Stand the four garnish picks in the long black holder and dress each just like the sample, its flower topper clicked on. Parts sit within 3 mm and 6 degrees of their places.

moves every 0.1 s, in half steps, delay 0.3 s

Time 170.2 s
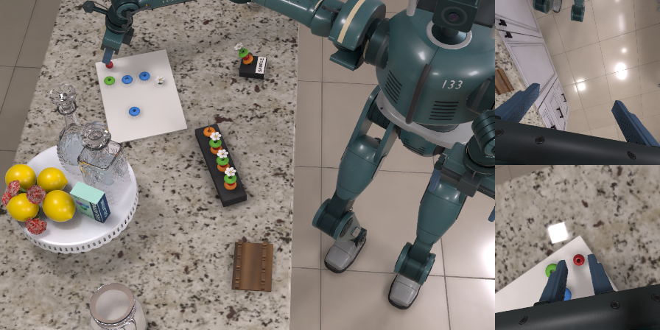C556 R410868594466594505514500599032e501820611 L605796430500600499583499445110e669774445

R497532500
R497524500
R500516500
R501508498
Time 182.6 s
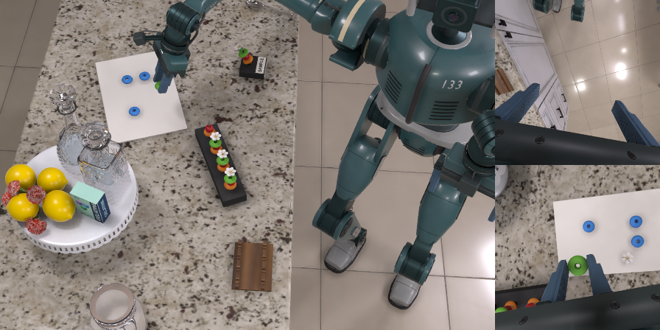C556 R451850550467594487461500592029e506817619 L605796430500600499583499445110e669774445

R579500440500476500500
R567504448500480497500
R551508462500484497500
R530514478500490500500
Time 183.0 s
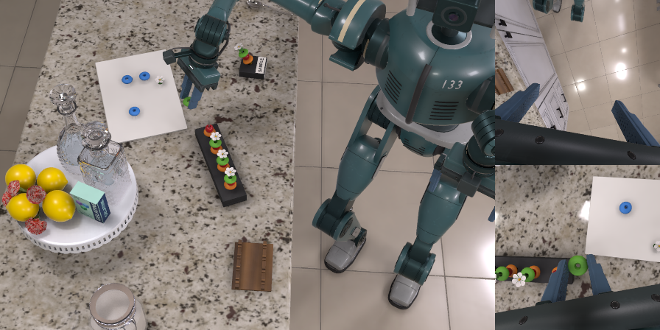C556 R469850536471594481444500583029e505818617 L605796430500600499583499445110e669774445

R514518488
R504514495
hold
hold
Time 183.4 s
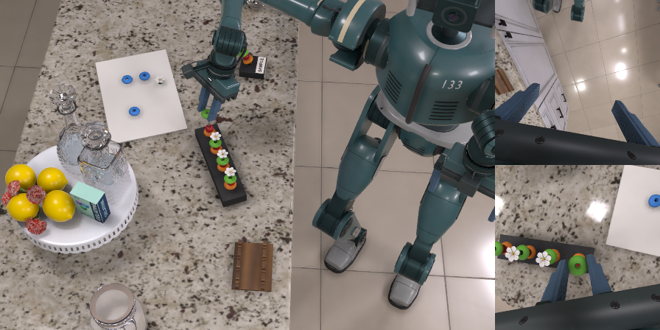C556 R478852529473594478436500577029e502819613 L605796430500600499583499445110e669774445

hold
R500506500
R502512501
R502518501
R500524500
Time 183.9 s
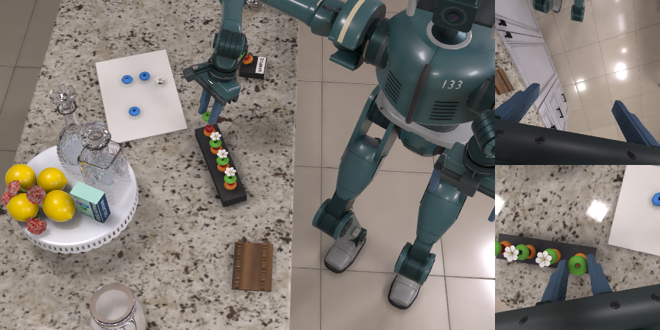C556 R478853528473594478436500577029e502819613 L605796430500600499583499445110e669774445

R500530500
R500532500
R501524498
R500516500
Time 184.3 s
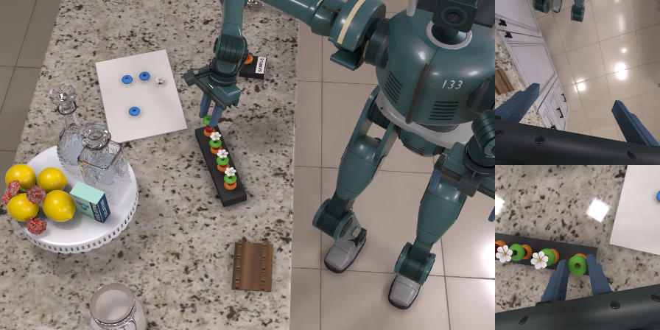C556 R479858528473594478437500577029e502819613 L605796430500600499583499445110e669774445

R500508500
R500502500500500500514
R500502500500500500508
hold
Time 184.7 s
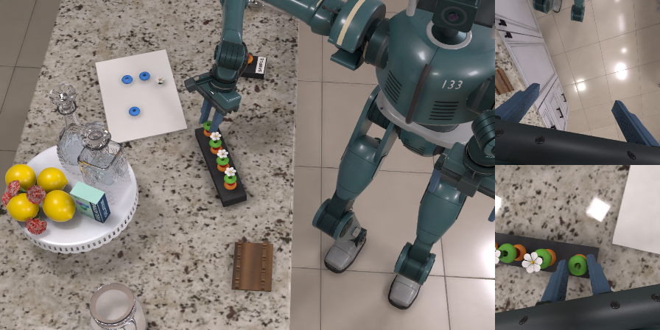C556 R479862528473594478436500577029e503819614 L605796430500600499583499445110e669774445

hold
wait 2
R500474503
R500450510
R485448532503510497500
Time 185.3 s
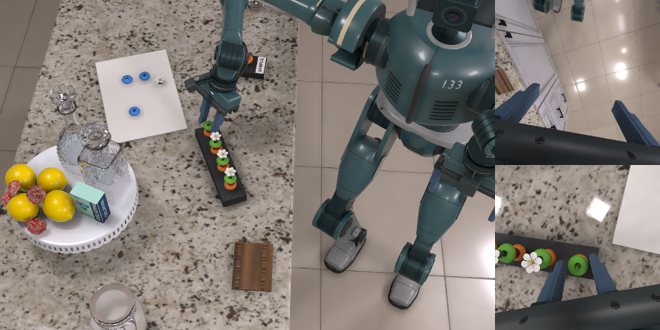C556 R479863528473594478436500577037e503818614 L605796430500600499583499445110e669774445

R468458556505522494503
R454476571503530493500e518496525
R444494576505534491497e520500526
R439506579505536491500
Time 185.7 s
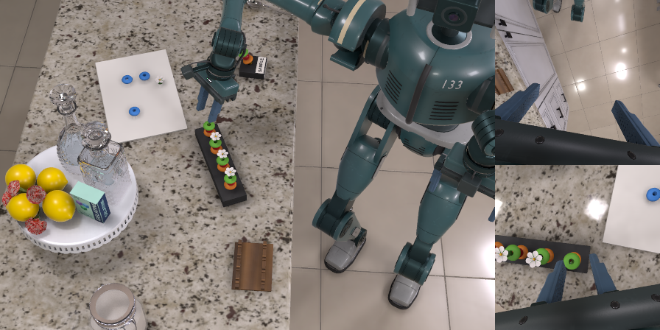C556 R477853533473594480440500580037e504818615 L605796430500600499583499445110e669774445

R437514578505536491500
R439522579505534491500
R442528582505534491500
R443540580503534493500
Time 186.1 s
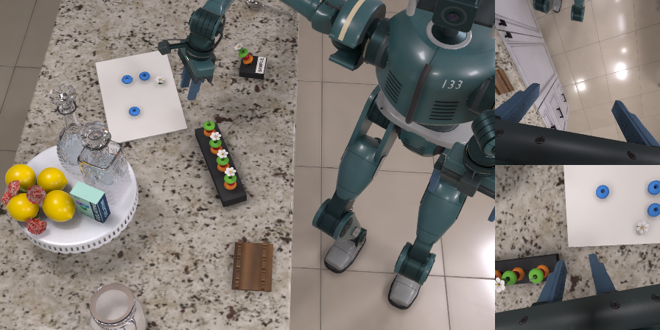C556 R465852550476597490463501593035e508817621 L605796430500600499583499445110e669774445

R447550576501534493500
R455552566501530493500
R463546555502524494500e498504499
R474534538501516496500e497506497
